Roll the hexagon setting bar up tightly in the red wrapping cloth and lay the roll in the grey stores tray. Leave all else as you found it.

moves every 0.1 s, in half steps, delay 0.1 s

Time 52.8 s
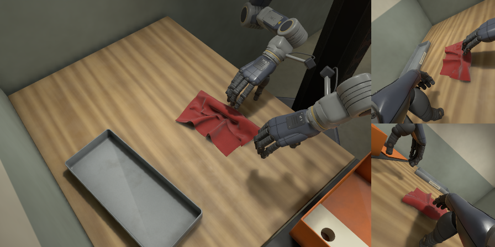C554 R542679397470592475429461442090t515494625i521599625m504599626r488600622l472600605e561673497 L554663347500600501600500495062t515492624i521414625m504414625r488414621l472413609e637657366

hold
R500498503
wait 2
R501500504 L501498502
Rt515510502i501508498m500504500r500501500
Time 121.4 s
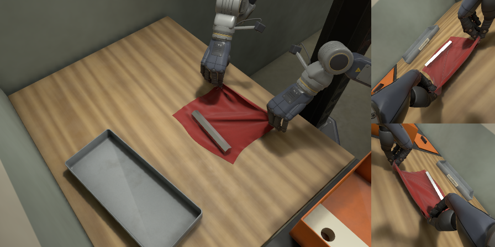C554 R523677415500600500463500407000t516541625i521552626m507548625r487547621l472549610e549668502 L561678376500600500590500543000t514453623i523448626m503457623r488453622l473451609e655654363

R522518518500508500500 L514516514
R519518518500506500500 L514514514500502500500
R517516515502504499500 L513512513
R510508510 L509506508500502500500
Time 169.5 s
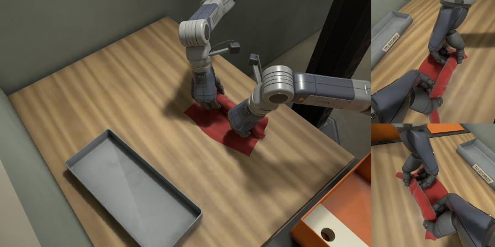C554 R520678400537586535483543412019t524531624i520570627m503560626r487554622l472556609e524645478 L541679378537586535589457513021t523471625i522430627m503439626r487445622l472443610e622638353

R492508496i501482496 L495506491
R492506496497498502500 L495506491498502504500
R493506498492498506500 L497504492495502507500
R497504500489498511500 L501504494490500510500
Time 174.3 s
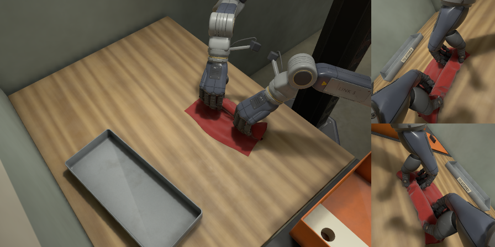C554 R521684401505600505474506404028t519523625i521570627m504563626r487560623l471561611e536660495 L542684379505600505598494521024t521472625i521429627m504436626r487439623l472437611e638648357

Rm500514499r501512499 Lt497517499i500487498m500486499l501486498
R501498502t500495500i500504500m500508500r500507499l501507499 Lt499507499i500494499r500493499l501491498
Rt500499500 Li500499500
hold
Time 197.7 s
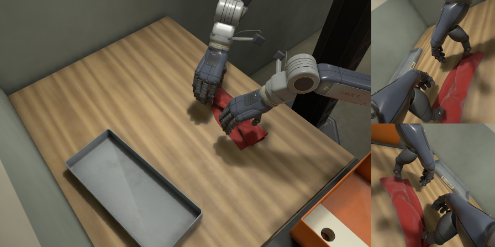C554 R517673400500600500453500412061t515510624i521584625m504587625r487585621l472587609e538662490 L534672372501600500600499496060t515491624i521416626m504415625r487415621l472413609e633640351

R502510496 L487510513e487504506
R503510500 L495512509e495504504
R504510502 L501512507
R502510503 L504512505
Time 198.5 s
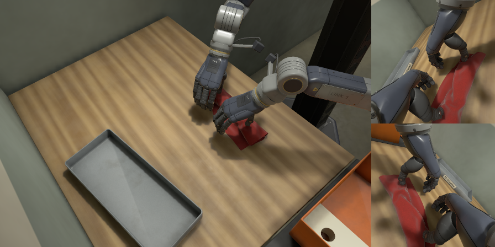C554 R517677399500600499453499412060t515510624i521584625m504584625r487585621l472587609e540663490 L531677375501600500600499496060t515491624i521416626m504415625r487415621l472413609e630642353

R516500510 L519500511
R517498512 L517500509
R516500510 L516500510
R515500509 L515500509
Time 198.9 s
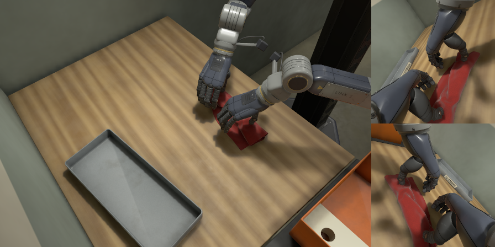C554 R520677401500600499453499412060t515510624i521584625m504584625r487585621l472587609e542665492 L534677377500600500600500496060t515491624i521416626m504415625r487415621l472413609e633644354

R515502509 L515502509
R515504509 L513504510
R511506507 L511506507
R508506507 L509506505
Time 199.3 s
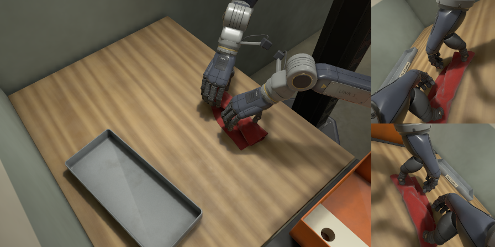C554 R523678402500600499453499412060t515510624i521584625m504584625r487585621l472587609e545666493 L537678379501600500600499496060t515491624i521416626m504415625r487415621l472413609e635646355

R505504503
hold
hold
R507496505 L507496505
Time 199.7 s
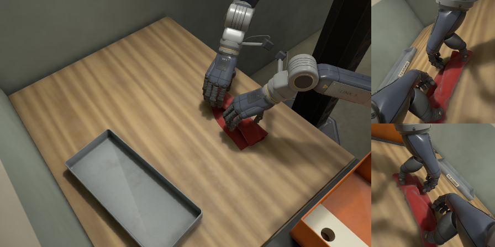C554 R524679403500600499453500412060t515510624i521584625m504584625r487585621l472587609e546667493 L538679379501600500600499496060t515491624i521416626m504415625r487415621l472413609e637646355

R513494510 L515492509
R520494512 L521492514
R524494514 L524494514
R524498514 L524498514e516502500
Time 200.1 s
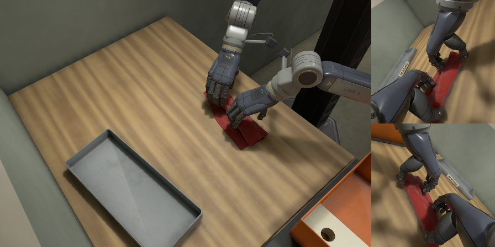C554 R527678405500600499453499412060t515510624i521584625m504584625r487585621l472587609e548668494 L541678381500600500600500496060t515491624i521416626m504415625r487415621l472413609e638647355

R521502514 L521502514e516502500
R519504511 L517502512
R515502509 L516502510
R512502509 L512502509
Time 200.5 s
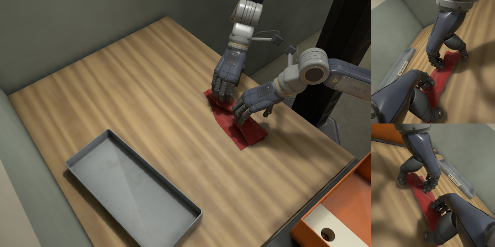C554 R532679407500600499453499412060t515510624i521585625m504584625r487585621l472587609e551670496 L546678383500600500600500496060t515491624i521416626m504415625r487415621l472413609e642648356

R511502507 L508502507
Ri500499500 L505502503
hold
hold
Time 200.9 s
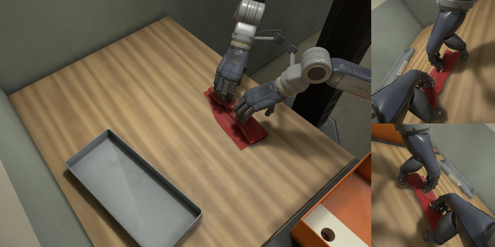C554 R533679408500600499453499412060t515510624i521585625m504585625r487585621l472587609e553670496 L547679384500600500600500496060t515491624i521415625m504415625r487415621l472413609e643649357

Ri501499500
Lm500500501
hold
Ri500499500 Li501501500
R504500502 L504502502
R507500505 L505502503
R511502507m501498500 L509504505
R513502507 L515504509i499500500
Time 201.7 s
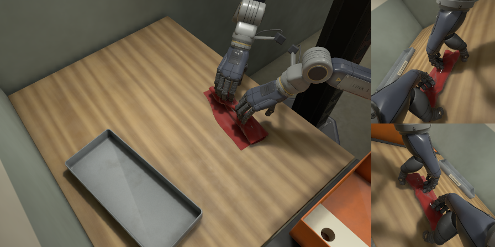C554 R534679409500600499453499412060t515510624i521584625m504585625r487585621l472587609e554671497 L547679385500600500600500496060t515491624i522416625m504415625r487415621l472413609e644649357

R515502509i500499501 L516504510m500501500
R516504510e505502506 L515506509
R516506510e506502508 L515508509
R516508510e514504504 L516508510
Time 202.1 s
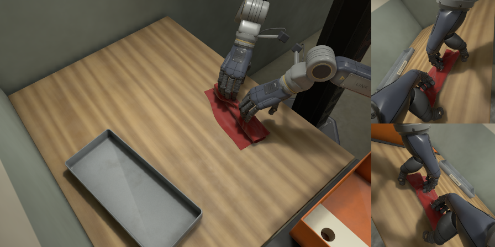C554 R537679410499600498453498412061t515510624i521585626m504586625r487585621l472587609e557672498 L551679386499600500600501496060t515491624i521416625m504416625r487415621l472413609e647651358

R517510509 L516510510
R517512509i500498500m500496501 L515510509
R515504509m501495500 L512500506
R512490506i500497499 L508482504
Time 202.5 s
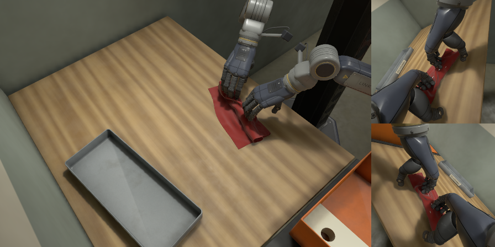C554 R539679412499600498453497412061t515510624i521585626m504587626r487585621l472587609e560673499 L553680388500600500600500496059t515491624i521416625m504416625r487415621l472413609e649652359

R499476498 L496468498
R474474487m500499500 L474472487
R456484476i500501500m499502500 L456482476
R447492471i500502500 L447492471e458476482
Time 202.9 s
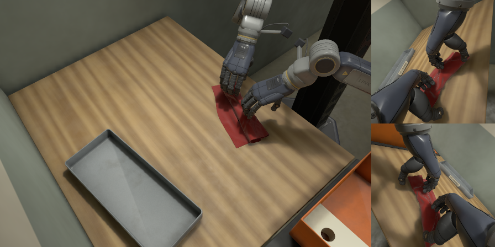C554 R536675410500600500453499412058t515510624i521582625m505582625r487585621l472587609e553671496 L550675386501600500600499496059t515491624i521416625m504416625r487415621l472413609e645649357

R449494471 L449496471e463478486
R461496480m500501500 L463498478e473486491
R479498489 L477498487e483492495
R492498496
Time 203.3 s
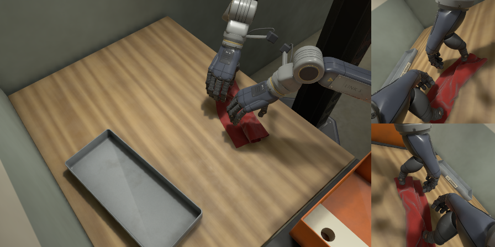C554 R526674404500600500453500412060t515510624i521584625m504584625r487585621l472587609e544666493 L540674380501600501600499496059t515491624i521416625m504416625r487415621l472413609e637645354

hold
hold
hold
R511504507500510500500t500502500i500498500m500499500r500497500l500497500 L501504502500510500500t500498500r500503500l500503500
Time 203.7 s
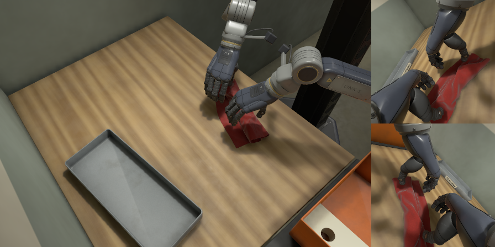C554 R526674404500600500453500412060t515510624i521584625m504584625r487585621l472587609e544665492 L539674380501600500600499496059t515491624i521416625m504416625r487415621l472413609e636644354

R521508511500522500500t500510499i500494500m500497499 L501508502500522500500t501492500i500504500m500502500
R526512513500528500500t500505500i500497500m500499500 L503510500500528503500t500497500i500503500m500503500
R526516513500530500500t501513499i500493500m500496500 L503514500500528503500t500493500i500504500
R519526508500518500500t500496500i500501500m500499500 L503526500500518500500t500502500i501500500
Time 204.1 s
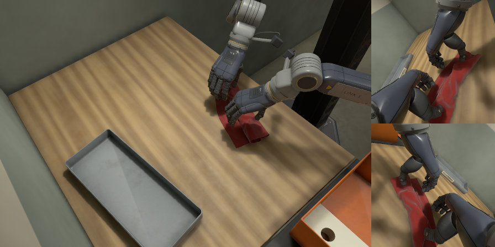C554 R530676406500600500439500421050t515516624i521580625m504582625r487582622l472584609e548668492 L539676380500600500598500480052t515486624i521419625m504418625r487418621l472416609e637644353

R509534505500506500500m500499500 L501534502
R502532503 L501532502i500499500
R502538503t499493501 L501526502
R501538504t500493502 L498516501
